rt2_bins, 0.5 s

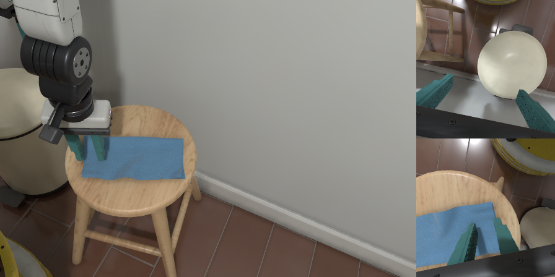R 465 -192 494, 1 -1 -100, -44 90 -1, 30. L 591 75 578, 0 0 -100, 0 100 0, 110. Camera 175 -505 1114, 57 14 -81, 38 -92 11

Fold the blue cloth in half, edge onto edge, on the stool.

0 134 131 128 128 128 128 185 128 128 128 128 128 128 0
